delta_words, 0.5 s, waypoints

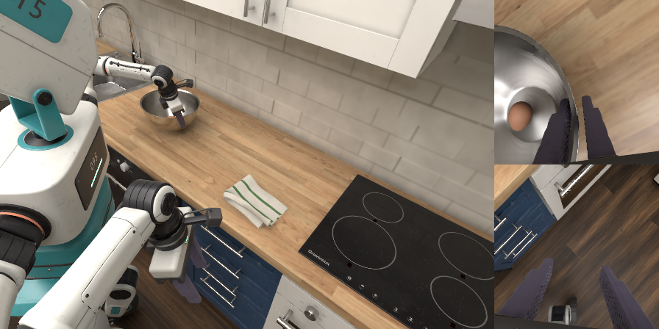R -41 597 316, 27 96 4, -4 5 -100, 64. L -204 706 1075, 17 93 33, 48 21 -85, 17. Camera 795, 7 64 76, 99 -11 0

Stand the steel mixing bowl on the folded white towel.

R right 0 L right 9 up 42 near 15 cw 2 close 16
